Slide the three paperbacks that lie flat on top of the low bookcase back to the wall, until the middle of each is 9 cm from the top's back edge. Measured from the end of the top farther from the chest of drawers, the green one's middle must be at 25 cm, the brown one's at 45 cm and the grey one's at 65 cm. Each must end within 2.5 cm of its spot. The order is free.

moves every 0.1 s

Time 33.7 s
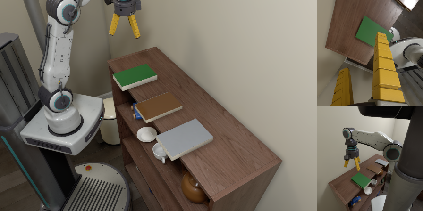C543 R468633507500600500473500404101e421588462

R500500498500500500460
R497503495500499500460
R492507491500498500460
R485514483500497500460
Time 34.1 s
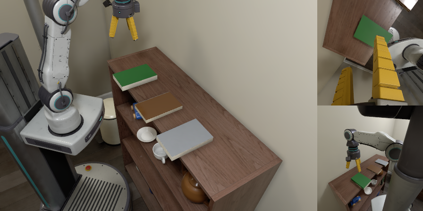C543 R466635504500600500474500403089e419587460

R478521475500495500460
R473526470500494500460
R470529469500494500500
R471532470500494500500
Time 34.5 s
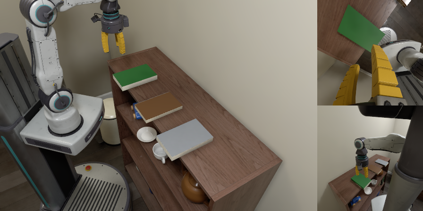C543 R455645494500600500482500402060e407583448

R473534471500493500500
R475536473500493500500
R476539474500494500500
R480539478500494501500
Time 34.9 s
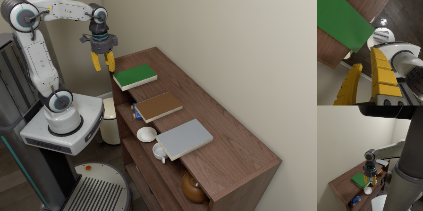C543 R443664481500600500493500400046e397583439

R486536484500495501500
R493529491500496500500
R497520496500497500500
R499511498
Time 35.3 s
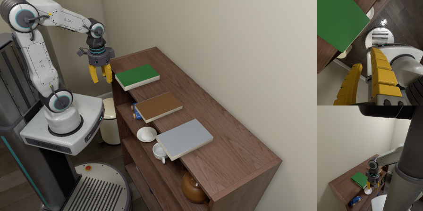C543 R439675478500600500498500400046e396583438

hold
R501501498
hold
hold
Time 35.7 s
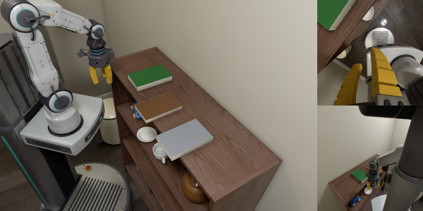C543 R440675478500600500498500400046e396583439

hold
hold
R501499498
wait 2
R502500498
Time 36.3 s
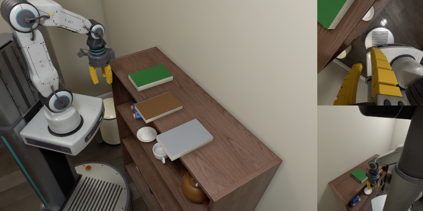C543 R440675478500600500498500400046e396583439

R509501497
R517501495
R526501492500501500500
R531502491
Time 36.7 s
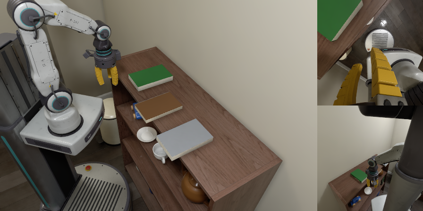C543 R448676476500600500497500400046e400582442

R533505492500501500500
R531509494500501500500
R527512497
R523513500500501499500
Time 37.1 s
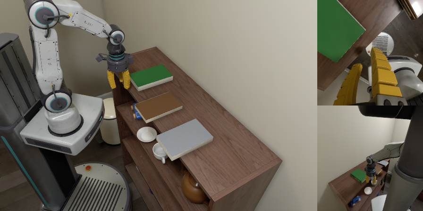C543 R460680474499600499496499400046e410583447

R522511504
R521508507
R521505510
R522502513500499500500
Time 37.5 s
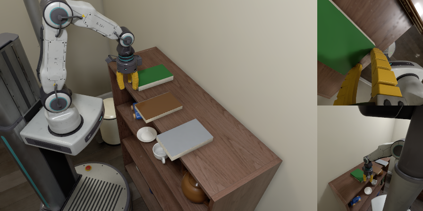C543 R468683477499600500496500400046e419586451

R524500517
R526500518500498500500
R524500517
R521501515501499499500
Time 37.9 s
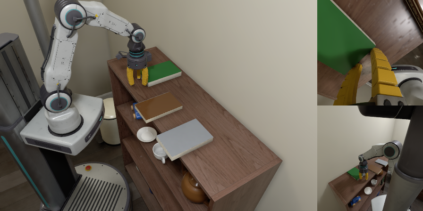C543 R480683486499600499498499400046e428589457

R515500511
R510500507
R505500503500499500500
R502500500
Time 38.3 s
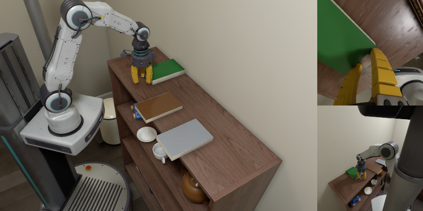C543 R483683489500600500499500400046e432591460

hold
hold
R497492495
R493484489
R489477477
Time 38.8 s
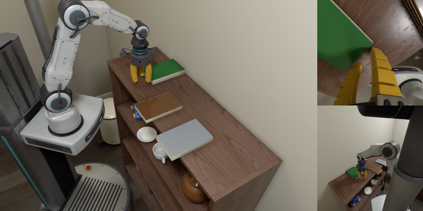C543 R482680487500600500499500400046e429590458

R488474466
R489477456
R491483451
R493489448
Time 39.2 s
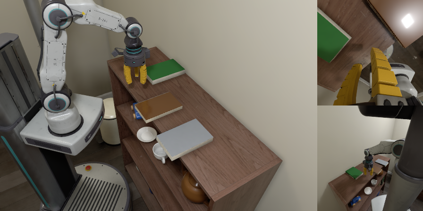C543 R477670470500600500499500400046e419585448

R494494447
R494498446
R493501445
R493505445
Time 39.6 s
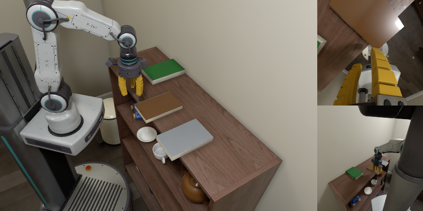C543 R475669450500600500499500400046e413584442

R494507446
R494510451
R494513459
R496513472
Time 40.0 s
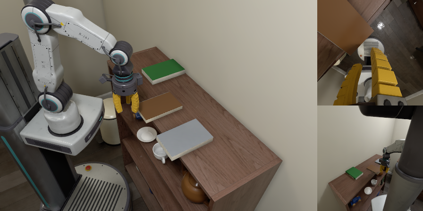C543 R471673427500600500499500400046e412584438

R498512484
R500507493
R500503498500501500500
hold
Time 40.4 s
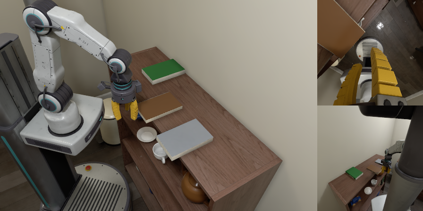C543 R470676423500600500499500400046e414584437

hold
R503507500
R505513502
R511516506
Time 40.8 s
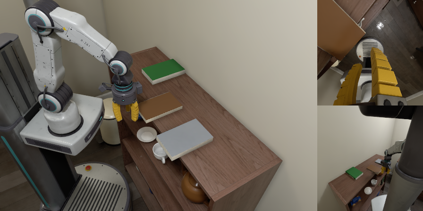C543 R471679424500600500498500400046e416584437

R516515509
R519509510
R520503510
R522500512
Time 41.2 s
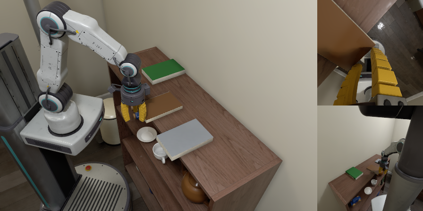C543 R479683428500600500498500400046e424586437

R526500515
R528501517
R528501518
R528501517
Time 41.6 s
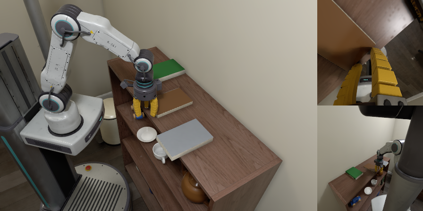C543 R490683435499600500498500400046e433590439

R528500517
R528500517
R527500517
R524501514
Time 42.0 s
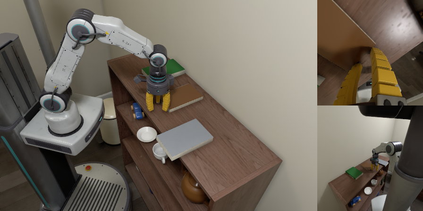C543 R502683443499600500498500400046e442594442

R520501511
R515501507
R510500505
R505499502
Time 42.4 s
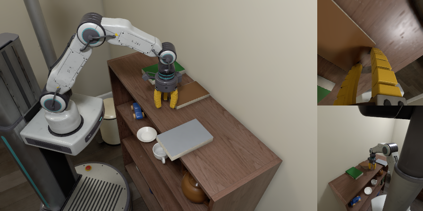C543 R509683447499600500498500400046e448598444

hold
hold
hold
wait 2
R499500498
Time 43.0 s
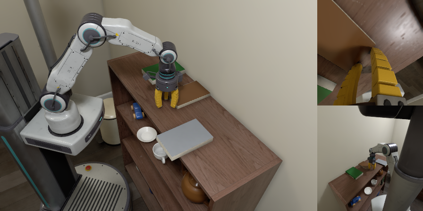C543 R510683447500600500498500400046e448598444

hold
hold
hold
R496492496
R492483490
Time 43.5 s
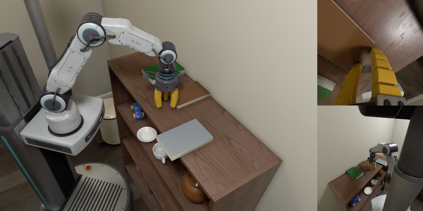C543 R510683447500600500498500400046e447598443

R489476477
R487474465
R487478454500499500500
R488485448
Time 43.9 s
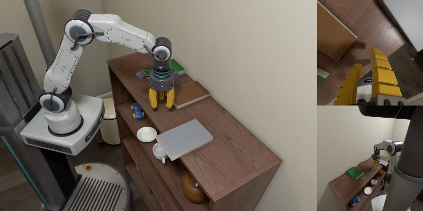C543 R504672433500600500499500400046e440593438

R490490445
R492493444
R491497443
R491501443
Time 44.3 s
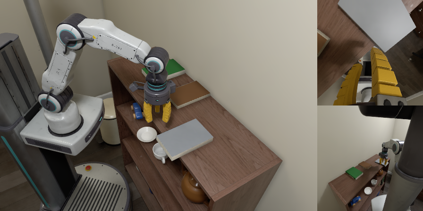C543 R500669410500600500499500400046e438593429

R491504444
R490507447
R491509452
R493511460
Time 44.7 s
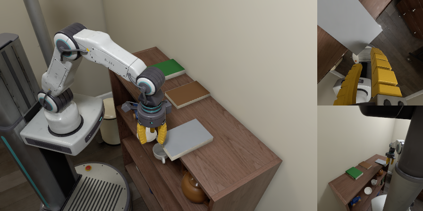C543 R496671390500600500499500400046e439596419

R496512472
R498512484
R499507493
hold
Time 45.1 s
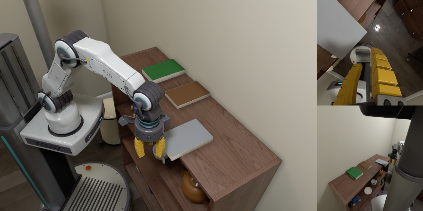C543 R494675379500600500499500400046e440598414

hold
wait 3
R500501500
R500501501
hold
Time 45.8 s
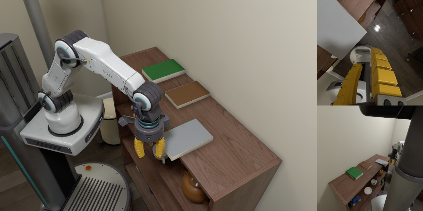C543 R494676379500600500499500400046e440598414

hold
hold
R502507500
R505514501
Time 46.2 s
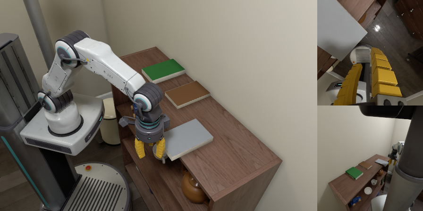C543 R494677379500600500499500400046e440598414

R511517505
R515515508
R518509510
R518503511
